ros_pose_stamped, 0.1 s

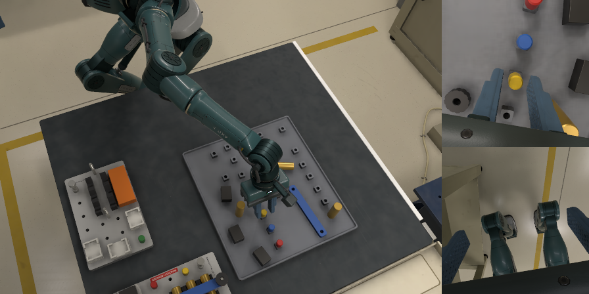R 416 -29 228, 0 0 -100, 0 -100 0, 110. L 148 835 46, 6 25 -97, 96 -27 -1, 28. Base. Camera 516 1039 1034, -35 -37 -86, -77 63 4
right_pose: {position: {x: 0.4156, y: -0.0288, z: 0.2285}, orientation: {x: -1.000, y: 0.000, z: 0.000, w: 0.000}}
right_gripper: {position: 0.1100}
left_pose: {position: {x: 0.1476, y: 0.8349, z: 0.0463}, orientation: {x: -0.790, y: -0.598, z: -0.102, w: 0.082}}
left_gripper: {position: 0.0279}
base: {forward: 0.0000, left: 0.0000, turn_left: 0.000}

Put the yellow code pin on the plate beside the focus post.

right_pose: {position: {x: 0.4156, y: -0.0289, z: 0.2284}, orientation: {x: -1.000, y: 0.000, z: 0.000, w: 0.000}}
left_pose: {position: {x: 0.1476, y: 0.8349, z: 0.0393}, orientation: {x: -0.790, y: -0.599, z: -0.102, w: 0.082}}
